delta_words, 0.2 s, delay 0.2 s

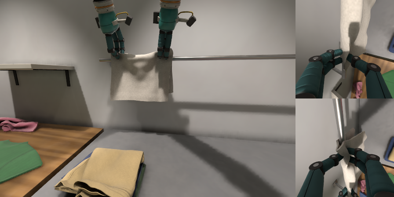R 61 -67 495, -2 82 57, -20 55 -81, 5, tips 0 -11 143, 12 11 145, -12 12 145. L -120 -70 528, 10 83 55, -15 56 -81, 7, tips 0 11 143, 12 -13 145, -12 -12 145. Base. Head 10 12. Camera 1089, 0 21 98, 100 0 0

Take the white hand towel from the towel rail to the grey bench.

R right 1 up 10 near 7 close 5t500505499i500496499m500496499 L left 1 up 11 near 7 tipaway 0 close 7t500496498i500504499m500503499 B500500500
